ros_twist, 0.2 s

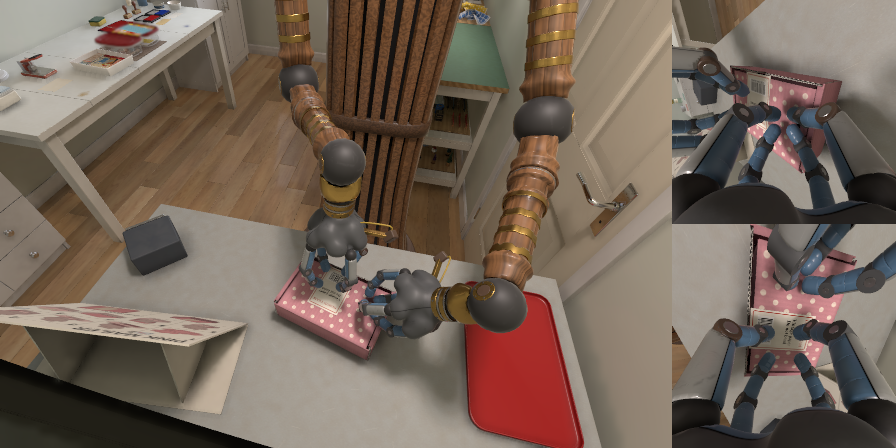R 557 -17 122, 21 1 -98, 64 -76 12, 48, tips 0 -32 179, 32 0 179, 0 36 180, -33 0 179. L 592 83 98, -27 -62 -74, -60 71 -37, 20, tips 0 20 179, 20 0 179, 0 -20 179, -20 -1 179. Base. Camera 947 48 751, -65 -11 -75, -20 98 3

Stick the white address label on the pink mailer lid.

right_twist: {linear: {x: -0.074, y: 0.024, z: 0.023}, angular: {x: -0.50, y: -0.50, z: 0.44}}
right_gripper: {position: 0.045}
right_thumb: {thumb_x: 0.000, thumb_y: 0.000, thumb_z: 0.000}
right_index: {index_x: 0.000, index_y: 0.000, index_z: 0.000}
right_middle: {middle_x: 0.000, middle_y: 0.000, middle_z: 0.000}
right_ring: {ring_x: 0.000, ring_y: 0.000, ring_z: 0.000}
left_twist: {linear: {x: 0.001, y: -0.002, z: -0.005}, angular: {x: 0.00, y: 0.00, z: 0.00}}
left_gripper: {position: 0.020}
left_thumb: {thumb_x: 0.000, thumb_y: 0.000, thumb_z: 0.000}
left_index: {index_x: 0.000, index_y: 0.000, index_z: 0.000}
left_middle: {middle_x: 0.000, middle_y: 0.000, middle_z: 0.000}
left_ring: {ring_x: 0.009, ring_y: -0.004, ring_z: -0.003}
cmd_vel: {linear: {x: 0.000, y: 0.000}, angular: {z: 0.00}}
